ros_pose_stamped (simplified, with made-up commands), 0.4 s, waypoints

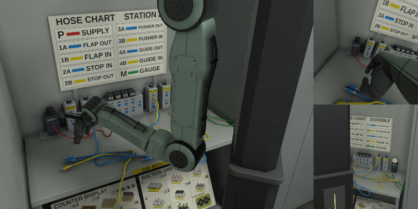R 548 -131 94, 32 12 -94, 49 -87 6, 5, tips 22 39 129, 24 74 131, 8 52 90, -13 49 79. Base. Camera -57 642 733, 28 -84 -46, -95 -32 0
pose: {position: {x: 0.5483, y: -0.1315, z: 0.0942}, orientation: {x: -0.952, y: -0.252, z: -0.174, w: 0.017}}
gripper: {position: 0.0048}
thumb: {thumb_x: 0.0219, thumb_y: 0.0390, thumb_z: 0.1289}
index: {index_x: 0.0241, index_y: 0.0736, index_z: 0.1309}
middle: {middle_x: 0.0081, middle_y: 0.0523, middle_z: 0.0895}
ring: {ring_x: -0.0134, ring_y: 0.0487, ring_z: 0.0792}
base: {forward: 0.0000, left: 0.0000, turn_left: 0.000}

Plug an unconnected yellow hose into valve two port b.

pose: {position: {x: 0.5345, y: -0.0797, z: 0.0559}, orientation: {x: -0.896, y: -0.402, z: -0.186, w: 0.048}}
gripper: {position: 0.0052}
thumb: {thumb_x: 0.0215, thumb_y: 0.0391, thumb_z: 0.1288}
index: {index_x: 0.0241, index_y: 0.0742, index_z: 0.1302}
middle: {middle_x: 0.0081, middle_y: 0.0524, middle_z: 0.0896}
ring: {ring_x: -0.0135, ring_y: 0.0488, ring_z: 0.0784}
